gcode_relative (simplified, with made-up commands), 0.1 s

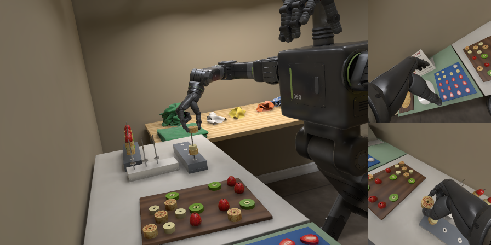R 381 -269 190, -2 38 -93, 100 6 1, 19, tips 15 22 124, 15 68 126, 7 45 63, -10 43 56, -22 42 51. L 361 327 484, 0 0 -100, -100 1 0, 96, tips 15 12 123, 21 -106 124, 4 -106 125, -13 -107 122, -28 -104 102. Base. Camera 785 761 480, -33 -91 -23, -92 37 -13

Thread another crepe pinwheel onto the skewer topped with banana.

T1 G91 G1 X-3.3 Y-14.4 Z1.7 A0.1 B-0.1 C-1.0 S4.4
T2 G91 G1 X-0.5 Y-0.3 Z0.2
